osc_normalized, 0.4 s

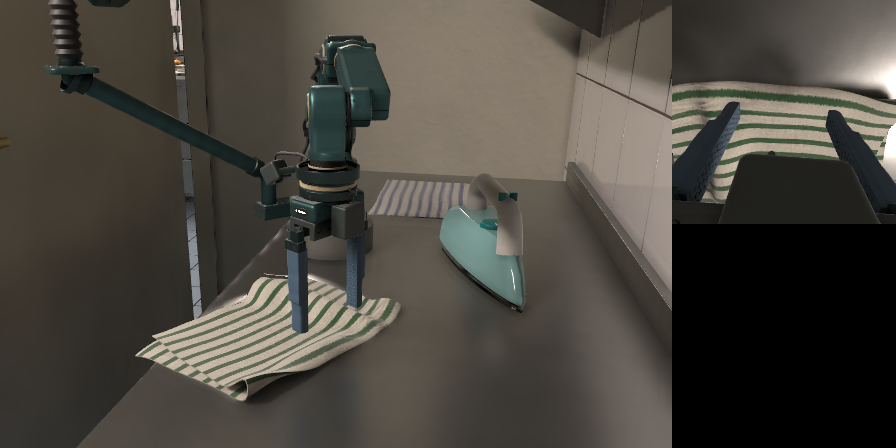R 318 -208 62, 0 0 -100, 23 -97 0, 79. Camera 867 -557 379, -80 52 -31, 55 84 0

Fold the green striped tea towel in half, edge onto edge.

[0.015, -0.007, -0.017, -0.002, 0.000, 0.043, -0.98]
